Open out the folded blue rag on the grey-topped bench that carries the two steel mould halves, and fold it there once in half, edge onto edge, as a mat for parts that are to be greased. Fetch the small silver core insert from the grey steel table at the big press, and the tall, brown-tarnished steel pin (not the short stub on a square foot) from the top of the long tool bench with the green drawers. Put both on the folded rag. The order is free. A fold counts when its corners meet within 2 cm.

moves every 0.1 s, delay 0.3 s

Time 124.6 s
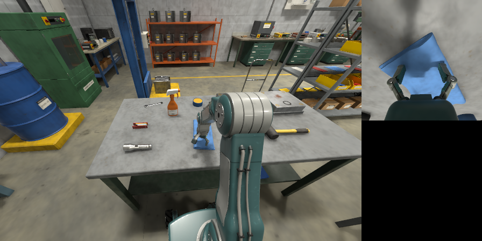C542 R535652368502600499416502555069 E492542

R515467491500499500500
R511460495499497501500
R507456500498494501500
R502457507495486502500
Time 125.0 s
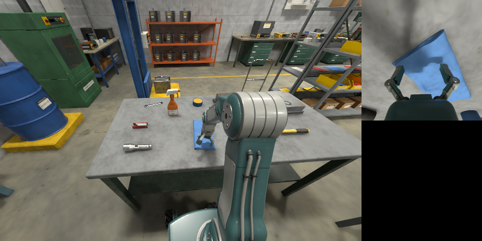C542 R541647364502600499416502555070 E492542

R499460513492478503500
R497462517490474503500
R496462518490473503500
R496461518490473503500
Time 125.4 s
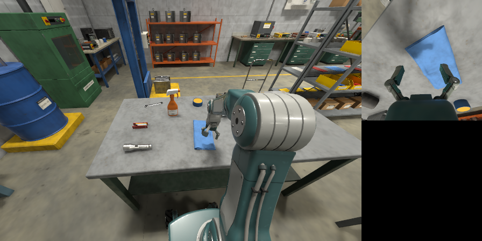C542 R544629364500600496411502545070 E492542

R497464517491474503500
R498477510494484502500
R500492503497494501500
hold
